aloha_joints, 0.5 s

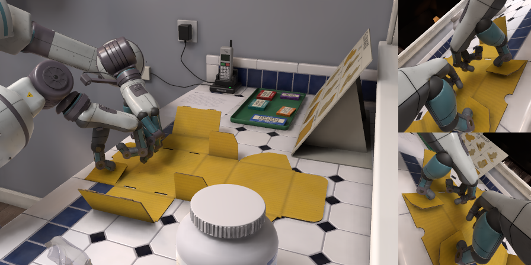R joints 91 31 -71 122 37 -76 46, 648 89 28, 15 3 -99, 78 61 14, 34, tips 23 20 140, 23 96 141, 8 54 93. L joints 61 56 -34 131 45 -72 28, 638 192 27, 16 -1 -99, -88 45 -15, 34, tips 23 -20 139, 23 -96 141, 8 -54 93. Torso joints 425. Base. Camera 1149 -580 474, -39 82 -41, 90 43 0
[1.059, 0.973, -0.594, 2.292, 0.790, -1.257, 0.486, 0.29, 0.023, -0.020, 0.139, 0.023, -0.096, 0.141, 0.008, -0.054, 0.093, 1.592, 0.543, -1.241, 2.125, 0.653, -1.320, 0.794, 0.29, 0.023, 0.020, 0.140, 0.023, 0.096, 0.141, 0.008, 0.054, 0.093, 0.425, 0.000, 0.000, 0.000]

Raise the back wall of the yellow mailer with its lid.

[1.097, 1.123, -0.511, 2.198, 1.260, -1.112, 0.055, 0.30, 0.023, -0.019, 0.140, 0.023, -0.096, 0.141, 0.008, -0.054, 0.093, 1.657, 0.701, -1.173, 2.127, 1.039, -1.112, 0.358, 0.30, 0.023, 0.019, 0.140, 0.023, 0.096, 0.141, 0.008, 0.055, 0.093, 0.425, 0.000, 0.000, 0.000]
